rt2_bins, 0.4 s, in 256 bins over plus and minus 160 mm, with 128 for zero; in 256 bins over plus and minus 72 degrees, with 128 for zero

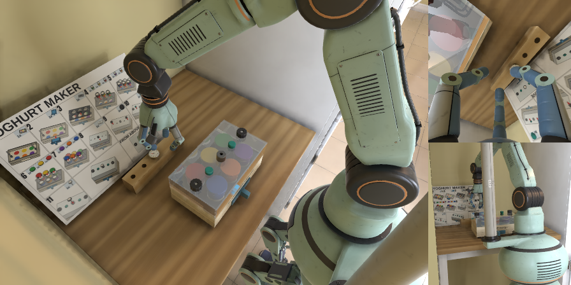R 440 143 974, -1 0 -100, 100 8 -1, 42, tips 0 -29 147, 25 15 147, -25 15 147. Base. Camera 85 437 1527, 34 -53 -78, -81 -59 4

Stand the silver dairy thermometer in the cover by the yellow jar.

0 163 131 88 128 127 128 178 128 128 128 128 128 128 128 128 128 128 128 128
